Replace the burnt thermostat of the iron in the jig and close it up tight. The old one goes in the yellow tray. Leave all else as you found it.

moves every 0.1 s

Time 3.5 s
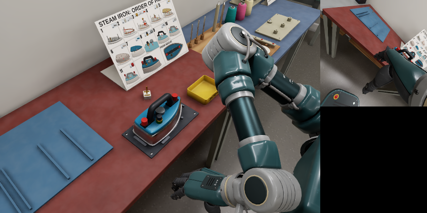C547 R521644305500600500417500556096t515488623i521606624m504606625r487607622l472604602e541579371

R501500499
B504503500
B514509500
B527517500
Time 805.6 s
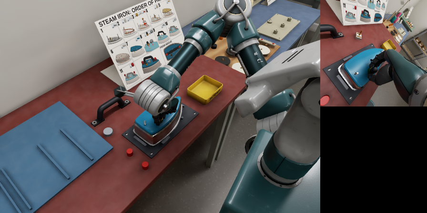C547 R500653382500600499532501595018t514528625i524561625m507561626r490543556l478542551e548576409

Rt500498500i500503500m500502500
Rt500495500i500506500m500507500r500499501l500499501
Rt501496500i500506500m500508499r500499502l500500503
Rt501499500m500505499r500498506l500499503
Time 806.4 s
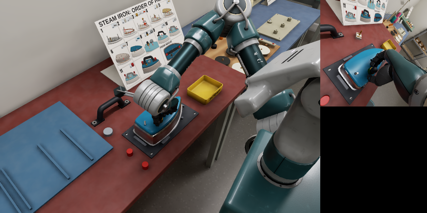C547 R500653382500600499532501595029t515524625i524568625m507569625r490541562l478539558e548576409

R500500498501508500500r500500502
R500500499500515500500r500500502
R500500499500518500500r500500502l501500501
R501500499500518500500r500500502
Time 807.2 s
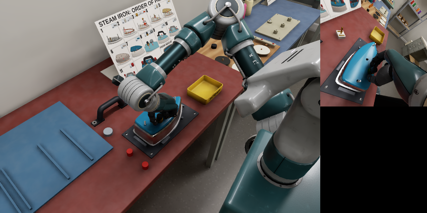C547 R500653382500600500572500570029t515524625i524568625m507569625r490541566l479539560e543577407

R500499499500518500500
R501500499500518500500
R501500498500518500500
R500500498500519500500
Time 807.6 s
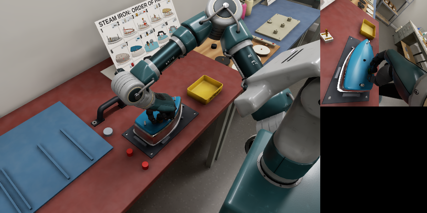C547 R500653382500600500588500548029t515524625i524568625m507569625r490541566l479539560e542577407

R500500498500519500500
R500500499500518500500
R501500499500518500500
R501500498500518500500e502500501
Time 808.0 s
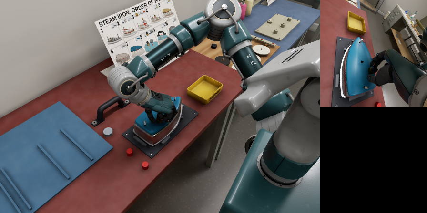C547 R500653382500600500598500521029t515524625i524568625m507569625r490541566l479539560e542579408

R500499498500518500500
R499499498500518500500
R500500499500519500500
R500500499500519500500
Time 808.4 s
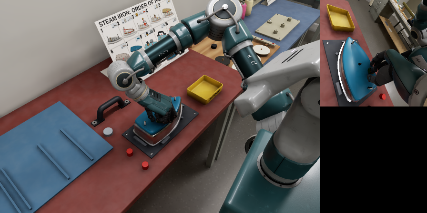C547 R500653382500600500600500493029t515524625i524568625m507569625r490541566l479539560e544579409

R501499498500518500500
R501499498500518500500
R500499499500518500500
R500500499500518500500e507500503
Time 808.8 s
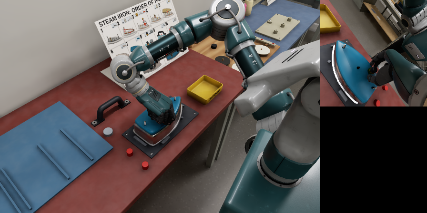C547 R500653382500600500594500466029t515524625i524568625m507569625r490541566l479539560e546580411

R500500499500519500500
R500499498500519500500
R500499498500518500500
R500500498500518501500e512507508
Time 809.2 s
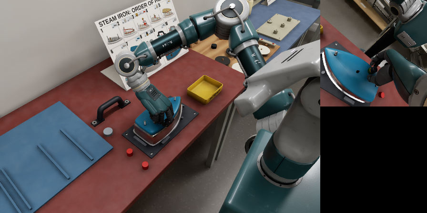C547 R500653382501600500581499441029t515524625i524568625m507569625r490541566l479539560e550580413

R500500499500518501500e513511510
R500499499500517500500
R500499499500511500500
hold
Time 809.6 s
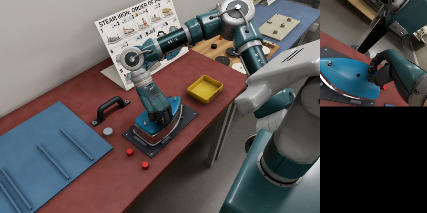C547 R500653382500600500565500424029t515524625i524568625m507569625r490541566l479539560e555582415

hold
Rt500504500i500498500m500497500
Rt500506500i500496500m500495500
Rm500495500
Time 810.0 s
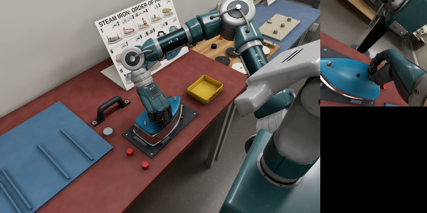C547 R500653382500600500565500424022t515528625i524566625m507565625r490541566l479539560e555583415

Rt500505500i500496500m500495500
Rt500500499i500496500m500495500
Ri500496500m500495500
Rt500499500i500496500m499500500
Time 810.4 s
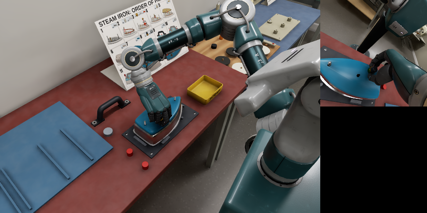C547 R500653382500600500565500424018t515528624i524561625m507560626r490541566l479539560e555583415

Ri500495500m500501500
Rt500504500i499500500m500497499
Rt501509498i499498499m500495498r500500498l500500498
Rt501511497i499497498m500494498r500500497
